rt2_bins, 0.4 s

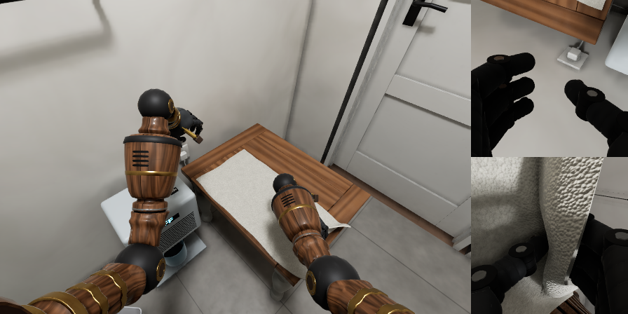R 505 -256 485, -43 -53 -73, -46 -57 68, 3, tips 0 -10 145, 23 9 146, 0 11 148, -23 9 146. L 708 189 771, 57 -7 -82, -62 62 -48, 26, tips 0 23 145, 23 -21 146, 0 -21 146, -23 -21 146. Head 3 46. Camera 131 4 1264, 70 3 -72, 5 -100 0

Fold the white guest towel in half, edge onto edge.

0 138 138 134 129 126 114 255 128 128 128 128 128 128 128 128 128 128 128 128 128 128 128 128 128 128 201 128 128 128 128 128 128 128 128 128 128 128 128 128 128
